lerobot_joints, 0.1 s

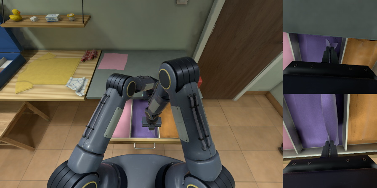R joints -33 61 -17 116 -15 13 39, 364 -61 764, 0 0 -100, -1 -100 0, 2. L joints -27 81 -7 58 -14 51 35, 558 -65 766, 0 0 -100, -1 -100 0, 2. Torso joints 529. Base. Head 0 52. Camera 49 0 1536, 61 0 -79, 0 -100 0
{"right_j1.pos": -33.4, "right_j2.pos": 60.7, "right_j3.pos": -17.2, "right_j4.pos": 115.8, "right_j5.pos": -14.8, "right_j6.pos": 13.3, "right_j7.pos": 38.9, "right_grip.pos": 2, "left_j1.pos": -27.4, "left_j2.pos": 80.6, "left_j3.pos": -7.1, "left_j4.pos": 57.6, "left_j5.pos": -14.3, "left_j6.pos": 51.4, "left_j7.pos": 35.0, "left_grip.pos": 2, "t1.pos": 529.5, "forward.pos": 0.0, "left.pos": 0.0, "turn_left.pos": 0.0, "pan.pos": 0.0, "tilt.pos": 51.9}

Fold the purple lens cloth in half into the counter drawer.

{"right_j1.pos": -34.7, "right_j2.pos": 62.9, "right_j3.pos": -16.7, "right_j4.pos": 114.3, "right_j5.pos": -13.8, "right_j6.pos": 13.2, "right_j7.pos": 40.2, "right_grip.pos": 0, "left_j1.pos": -26.2, "left_j2.pos": 80.6, "left_j3.pos": -7.5, "left_j4.pos": 59.0, "left_j5.pos": -14.7, "left_j6.pos": 49.9, "left_j7.pos": 34.1, "left_grip.pos": 0, "t1.pos": 529.4, "forward.pos": 0.0, "left.pos": -0.1, "turn_left.pos": 0.0, "pan.pos": -0.1, "tilt.pos": 52.0}
